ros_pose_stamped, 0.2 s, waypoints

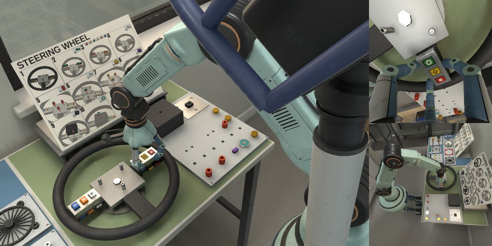R 472 92 68, -3 -1 -100, 43 -90 0, 48, tips 0 -31 146, 31 17 147, -27 14 146. Base. Camera -84 494 823, 51 -53 -68, -75 -66 -5
pose: {position: {x: 0.4724, y: 0.0925, z: 0.0682}, orientation: {x: 0.975, y: 0.221, z: -0.018, w: 0.002}}
gripper: {position: 0.0485}
thumb: {thumb_x: 0.0000, thumb_y: -0.0305, thumb_z: 0.1459}
index: {index_x: 0.0310, index_y: 0.0174, index_z: 0.1468}
middle: {middle_x: -0.0270, middle_y: 0.0145, middle_z: 0.1460}
base: {forward: 0.0000, left: 0.0000, turn_left: 0.000}

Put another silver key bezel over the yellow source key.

pose: {position: {x: 0.4724, y: 0.0925, z: 0.0672}, orientation: {x: 0.975, y: 0.221, z: -0.018, w: 0.002}}
gripper: {position: 0.0306}
thumb: {thumb_x: 0.0000, thumb_y: -0.0245, thumb_z: 0.1449}
index: {index_x: 0.0210, index_y: 0.0114, index_z: 0.1443}
middle: {middle_x: -0.0194, middle_y: 0.0114, middle_z: 0.1435}
base: {forward: 0.0000, left: -0.0001, turn_left: 0.000}
